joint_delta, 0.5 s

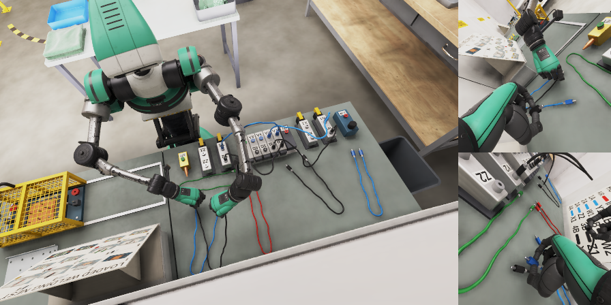R joints 87 20 -81 78 82 -51 -32, 597 63 38, 27 -3 -96, 14 99 0, 2, tips 17 34 106, 19 58 108, 7 45 63, -10 41 57, -22 42 51. L joints 98 21 -62 30 101 -90 -84, 679 185 150, 14 0 -99, 3 100 0, 3, tips 18 -34 106, 18 -58 108, 7 -45 63, -10 -43 56, -22 -42 51. Torso joints 196. Base. Camera 888 234 992, -46 3 -89, 25 96 -9

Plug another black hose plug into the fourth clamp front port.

R460579550484649438212498t502516491i502485491m500500500r500502499l500500500 L500500500500500500500497t500494497i501507495m500500501r500500500l500500500 B500500500
